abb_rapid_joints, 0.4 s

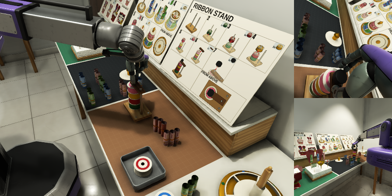R joints 35 86 209 36 -92 -102, 646 -291 159, 1 -1 -100, 41 91 -1, 40, tips 15 20 122, 24 75 123, 7 75 123, -9 31 78, -18 32 70. Torso joints 715. Base. Camera 444 -988 616, 27 74 -61, 94 -35 0
MoveAbsJ [35.2,85.5,208.9,35.9,-92.2,-101.6], vmax, fine, tool0;
g_MoveTo 40.0;
Set_thumb [14.7,20.0,122.3];
Set_index [23.8,74.8,123.4];
Set_middle [6.5,75.2,123.1];
Set_ring [-8.8,31.2,78.5];
Set_little [-17.9,31.9,69.8];
Set_torso [714.5];
Set_base [0.0,0.0,0.0];

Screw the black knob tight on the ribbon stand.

MoveAbsJ [31.4,85.9,276.2,25.4,-113.6,-134.7], vmax, fine, tool0;
g_MoveTo 39.8;
Set_thumb [14.2,19.5,122.2];
Set_index [23.8,74.7,123.4];
Set_middle [6.5,75.1,123.1];
Set_ring [-8.7,30.9,77.4];
Set_little [-17.7,32.0,70.3];
Set_base [0.0,-0.1,0.0];
